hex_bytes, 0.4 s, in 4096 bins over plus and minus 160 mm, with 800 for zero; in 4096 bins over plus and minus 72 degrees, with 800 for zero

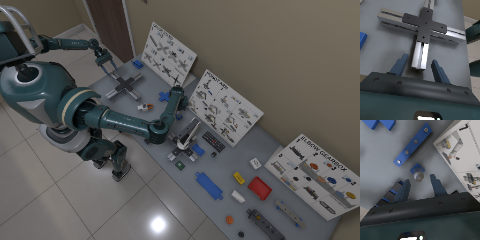R 51 1058 611, 10 99 6, 96 -11 24, 52. L -430 1103 942, 51 68 -52, -71 -1 -71, 62. Base. Camera 1158, 5 89 45, 100 -5 0

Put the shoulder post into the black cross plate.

8087F79378857D87FF87174D805934800800800702800800800
